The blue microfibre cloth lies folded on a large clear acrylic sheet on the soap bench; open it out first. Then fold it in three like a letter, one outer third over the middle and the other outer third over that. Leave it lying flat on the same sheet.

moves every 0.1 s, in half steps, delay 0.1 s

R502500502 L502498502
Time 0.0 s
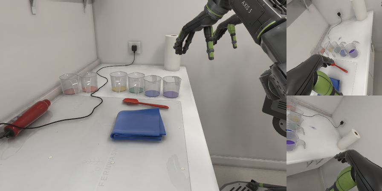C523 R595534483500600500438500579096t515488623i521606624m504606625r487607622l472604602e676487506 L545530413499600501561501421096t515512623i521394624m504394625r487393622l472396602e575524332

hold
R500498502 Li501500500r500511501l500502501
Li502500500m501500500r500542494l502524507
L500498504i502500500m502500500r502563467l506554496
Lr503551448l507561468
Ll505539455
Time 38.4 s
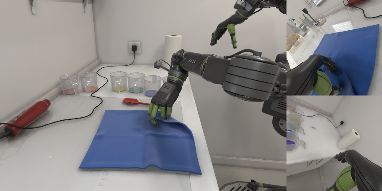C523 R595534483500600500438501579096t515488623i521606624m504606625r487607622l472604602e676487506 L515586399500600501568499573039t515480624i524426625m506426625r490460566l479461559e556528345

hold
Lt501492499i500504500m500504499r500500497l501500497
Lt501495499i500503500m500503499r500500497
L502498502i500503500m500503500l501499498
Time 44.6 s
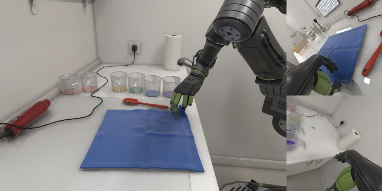C523 R595534483500600500438501579096t515488623i521606624m504606625r487607622l472604602e676487506 L535584412489599489570515570038t515479625i524427625m506426625r490459564l479461559e556501371

L504494504504500496500r500500502
L504496504504500496500
L504484502506502495500
L502462500507504493500
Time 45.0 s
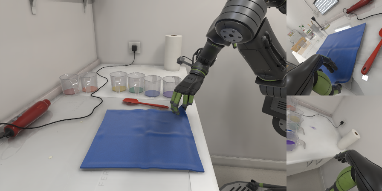C523 R595534483500600500438501579096t515488623i521606624m504606625r487607622l472604602e676487506 L536583413493599492570511570039t515480624i524427625m506426625r490459566l479461559e557502367

L489440493509510491500
L472426483509518489500
L451434469507526491500
L428458459504530496500
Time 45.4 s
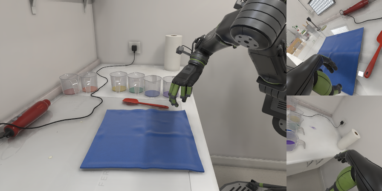C523 R595534483500600500438501579096t515488623i521606624m504606625r487607622l472604602e676487506 L531570411499600500578501563039t515480624i524427625m506426625r490459566l479461559e565507351

L413480454500530498500
L407492453498530500500
L405500455498530502500
L405506457498528502500
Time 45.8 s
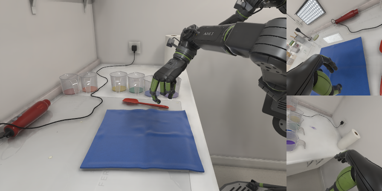C523 R595534483500600500438500579096t515488623i521606624m504606625r487607622l472604602e676487506 L515566402501600501588498547039t515480624i524427625m506426625r490459566l479461559e568514343

L406510459498528500500
L404512459500528500500
L404514459500528500500
L404516459500528500500
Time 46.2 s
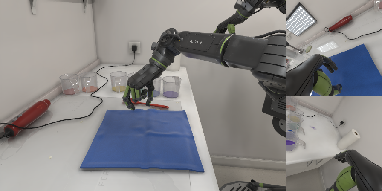C523 R595534483500600500438500579096t515488623i521606624m504606625r487607622l472604602e676487506 L492568391502600501597498524039t515480624i524427625m506426625r490459566l479461559e566522340

L406522461498528502500
L408528463498526502500
L416538466500522502500
L429548473500518502500
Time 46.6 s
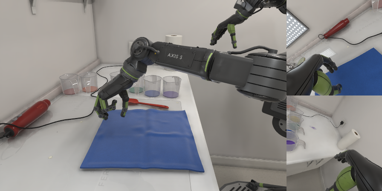C523 R595534483500600500438500579096t515488623i521606624m504606625r487607622l472604602e676487506 L474572383503600500600497507039t515480624i524427625m506426625r490459566l479461559e560529341

L448544479498514502500
L467530487498508502500
L483514494498504502500
hold
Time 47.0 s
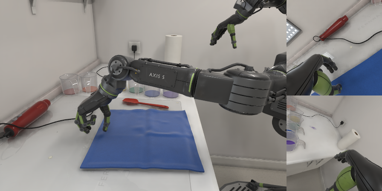C523 R595534483500600500438500579096t515488623i521606624m504606625r487607622l472604602e676487506 L461582378502600500600498496039t515480624i524427625m506426625r490459566l479461559e553538345

hold
hold
hold
L502502502
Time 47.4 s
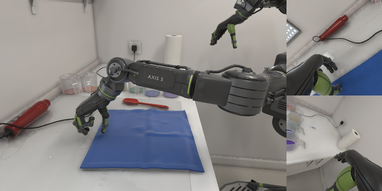C523 R595534483500600500438500579096t515488623i521606624m504606625r487607622l472604602e676487506 L461582378502600499600498495039t515480624i524427625m506426625r490459566l479461559e553538345

L502506502
L502508504502500500500
L502508504
L502508502
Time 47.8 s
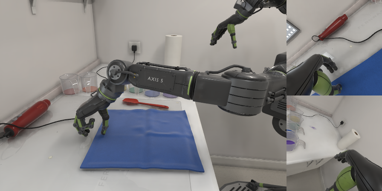C523 R595534483500600500438501579096t515488623i521606624m504606625r487607622l472604602e676487506 L461584378502600500600498495039t515480624i524427625m506426625r490459566l479461559e553538345

L502508502
L502506502
L502506502
L502508502
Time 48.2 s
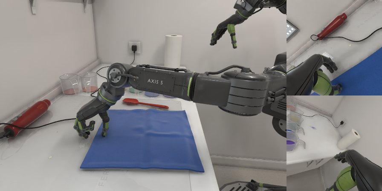C523 R595534483500600500438500579096t515488623i521606624m504606625r487607622l472604602e676487506 L461586378502600500600498495039t515480624i524427625m506426625r490459566l479461559e553538345

L502498502
hold
L500498500
hold
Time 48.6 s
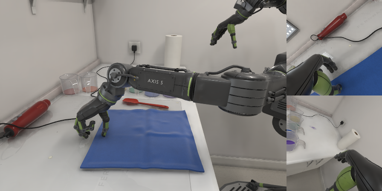C523 R595534483500600500438501579096t515488623i521606624m504606625r487607622l472604602e676487506 L460586378502600500600498495039t515480624i524427625m506426625r490459566l479461559e553538345

hold
Lt500500501
L504498502t500495500i500504500m500505500
L506500501t500495500
L508502501t500495500i500504500m500505500
L508502501t500495500i500504500m500505500
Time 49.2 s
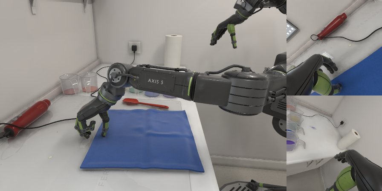C523 R595534483500600500438500579096t515488623i521606624m504606625r487607622l472604602e676487506 L461586378502600500600498495032t515477624i524430625m506430625r490459566l479461559e554537345

L506502501t500496500i500504500m500505500
L506502499t500496500i500504500m500505500
L508502499t500496500i500504500m500505500
L508502501t500496500i500504500m500505500
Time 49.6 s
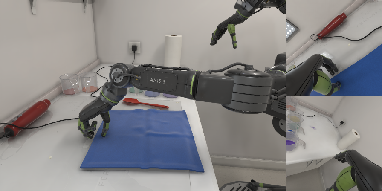C523 R595534483500600500438500579096t515488623i521606624m504606625r487607622l472604602e676487506 L462586378502600500600498495023t515473624i524434625m506436625r490459566l479461559e555536344

L508502501t500496500i500504500m500505500
L508502501t500496500i500504500m500506500
L508500501t500496500i500505500m500506500
L508500501t500496500i500505500m500506499
